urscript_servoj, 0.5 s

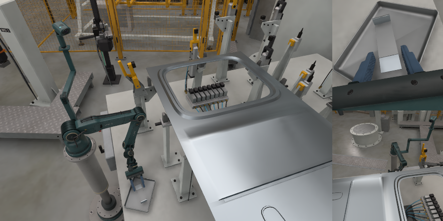R joints -9 93 117 56 -15 116, 270 -187 20, 7 -80 -60, -100 -9 0, 52. Camera 278 -788 1237, 21 69 -69, 95 -30 -1
servoj([-0.1507, 1.6153, 2.0440, 0.9722, -0.2582, 2.0229])
rq_move(135)

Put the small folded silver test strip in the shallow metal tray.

servoj([-0.1534, 1.5330, 2.1398, 0.9660, -0.2708, 2.0368])
rq_move(122)
